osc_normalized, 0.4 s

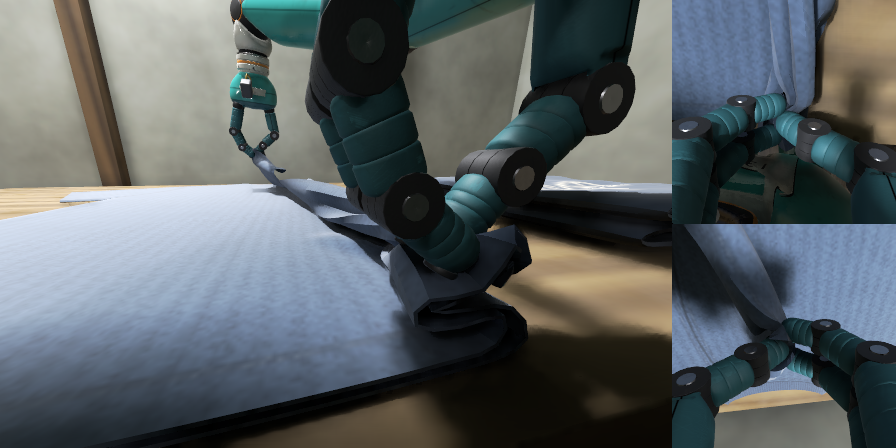R 729 -98 910, 21 5 -98, 21 97 9, 0, tips 0 -5 141, 12 6 144, -12 7 144. L 223 -107 863, 1 3 -100, -23 -97 -3, 0, tips 0 4 141, 12 -7 145, -12 -8 145. Base. Head -25 15. Camera 171 -39 881, 88 -41 -26, -42 -91 0

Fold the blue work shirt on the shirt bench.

[0.023, 0.120, -0.318, 0.023, -0.110, 0.000, 1.00, 0.000, 0.000, 0.000, 0.000, 0.000, 0.000, 0.000, 0.000, 0.000, 0.003, 0.028, -0.094, 0.000, 0.000, 0.000, 1.00, 0.000, 0.000, 0.000, 0.000, 0.000, 0.000, 0.000, 0.000, 0.000, 0.000, 0.000, 0.000, 0.000, 0.000]
